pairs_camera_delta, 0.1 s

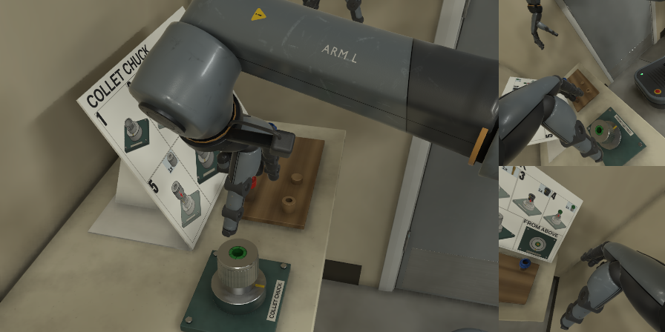R 164 -282 964, 1 81 59, -83 -32 46, 96, tips 17 -13 122, 29 106 124, 6 107 125, -18 107 121. L 0 34 593, 0 81 59, -37 55 -75, 96, tips 17 11 122, 29 -103 125, 6 -105 124, -13 -40 67. Camera 588, -1 -81 -59

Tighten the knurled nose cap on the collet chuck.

R: position x=+0 y=+0 z=+0 | L: position x=+2 y=-8 z=-8 rotation rx=-0.1 ry=+0.1 rz=-0.1 thumb thumb_x=+0 thumb_y=-1 thumb_z=+0 index index_x=+0 index_y=-2 index_z=-1 middle middle_x=+0 middle_y=+0 middle_z=+0 ring ring_x=+0 ring_y=+0 ring_z=+0
